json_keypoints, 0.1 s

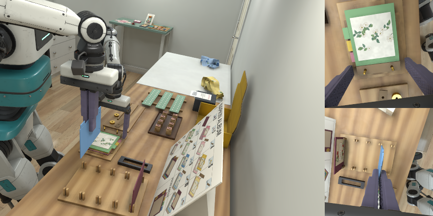R 354 -384 238, 0 0 -100, -96 29 0, 4. L 402 -105 30, 0 0 -100, -93 36 0, 112. Base. Camera 426 -960 620, 18 86 -47, 98 -12 14
{"right": {"points": [353.3, -384.4, 358.3, 365.1, -387.4, 238.3, 342.3, -380.6, 238.3]}, "left": {"points": [402.3, -104.9, 150.1, 340.6, -81.4, 30.2, 463.4, -128.8, 30.0]}, "base": [0.0, 0.0, 0.000]}

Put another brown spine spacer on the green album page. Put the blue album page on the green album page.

{"right": {"points": [358.2, -382.3, 356.2, 363.6, -382.0, 235.9, 344.6, -375.8, 236.7]}, "left": {"points": [402.3, -104.9, 168.1, 340.6, -81.4, 48.2, 463.4, -128.7, 48.0]}, "base": [-0.2, 0.0, 0.000]}
